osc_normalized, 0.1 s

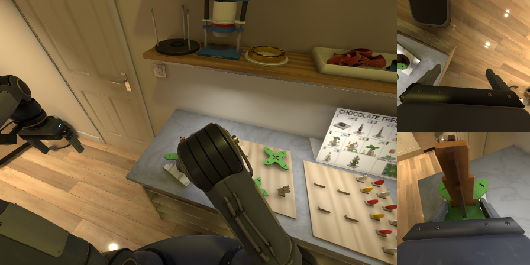R 509 57 972, 51 58 -64, 75 -66 -1, 77. L 400 463 1164, 0 0 -100, 0 100 0, 110. Base. Camera 54 0 1585, 70 -2 -71, -3 -100 0

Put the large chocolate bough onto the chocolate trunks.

[0.000, 0.000, -0.008, 0.000, 0.000, 0.000, -0.29, 0.000, 0.000, 0.000, 0.000, 0.000, 0.000, -1.00, 0.000, 0.000, 0.000]
